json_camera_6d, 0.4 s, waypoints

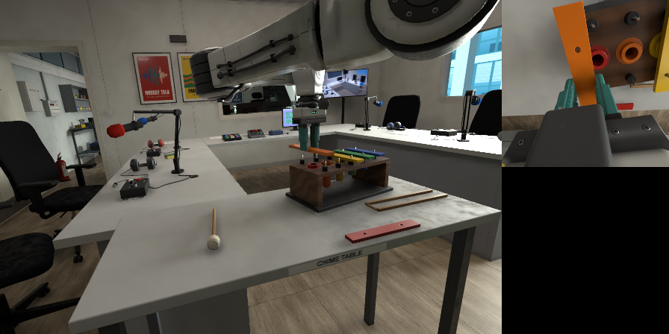R 187 -67 777, 6 97 25, 91 -16 38, 29. Base. Camera 340, -6 -97 -25
{"arm": {"position": [0.187, -0.067, 0.777], "rotation": [-0.409, -0.203, 0.890, 0.911, -0.155, 0.383], "gripper": 0.029}, "base": [0.000, 0.000, 0.000]}

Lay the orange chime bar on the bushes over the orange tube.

{"arm": {"position": [0.254, -0.073, 0.819], "rotation": [-0.425, -0.207, 0.881, 0.903, -0.163, 0.397], "gripper": 0.000}, "base": [0.000, 0.000, 0.000]}
